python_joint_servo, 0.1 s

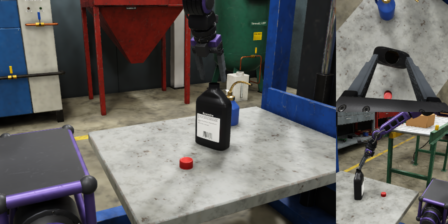R joints 11 82 39 59 133 -28 -5, 737 143 235, 37 25 -90, 55 -84 0, 58. Torso joints 59. Camera 223 -686 432, 38 87 -31, 92 -40 -1
arm.servo_j([0.189, 1.434, 0.679, 1.026, 2.314, -0.481, -0.082])
arm.gripper.move(0.058)
torso.move(0.059)

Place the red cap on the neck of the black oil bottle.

arm.servo_j([0.264, 1.307, 0.624, 1.273, 2.279, -0.373, 0.003])
arm.gripper.move(0.061)
